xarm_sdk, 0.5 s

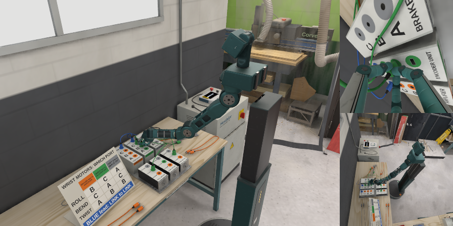R 679 103 137, 53 3 -85, -41 89 -23, 11, tips 0 -19 151, -2 -1 147, -16 10 151. Base. Camera -475 1187 1252, 56 -68 -48, -78 -63 -2
arm.set_servo_cartesian([678.8, 102.5, 137.4, -165.0, 28.8, -148.0])
arm.set_gripper_position(60)
arm.move_thumb(0.0, -18.7, 150.8)
arm.move_index(-2.5, -1.4, 147.0)
arm.move_middle(-16.5, 9.5, 151.4)
base.move(0.0, 0.0, 0.0)

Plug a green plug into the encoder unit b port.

arm.set_servo_cartesian([678.7, 101.4, 126.5, -165.3, 28.2, -148.1])
arm.set_gripper_position(0)
arm.move_thumb(-2.0, 3.2, 138.8)
arm.move_index(-3.5, -3.4, 146.0)
arm.move_middle(6.5, -14.5, 132.3)
base.move(-0.2, 0.0, 0.0)
